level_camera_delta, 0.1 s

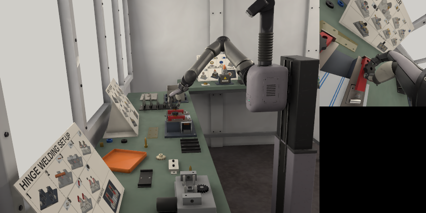R 64 437 1655, 0 100 -1, -93 1 37, 24, tips 12 20 104, 19 58 106, 4 57 105, -8 36 47. Base. Camera 1403, -1 25 97, 100 5 0

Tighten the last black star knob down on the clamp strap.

R500500499501569500485t506535484i498478492m500484492r500500501 B500500500
